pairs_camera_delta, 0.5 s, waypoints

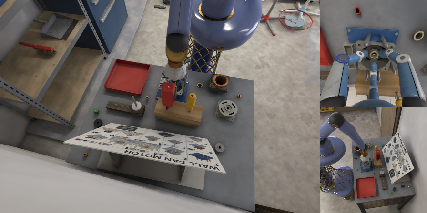R 63 -98 746, 3 44 90, 77 56 -30, 31, tips 0 -24 147, 20 12 146, -20 12 146. Base. Camera 688, -5 -43 -90

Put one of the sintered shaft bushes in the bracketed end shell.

position x=+1 y=-12 z=-28 grip=+2 thumb thumb_x=+0 thumb_y=+1 thumb_z=+0 index index_x=+1 index_y=+0 index_z=+0 middle middle_x=+0 middle_y=+0 middle_z=+0 | base forward=+0 left=+0 turn_left=+0.0
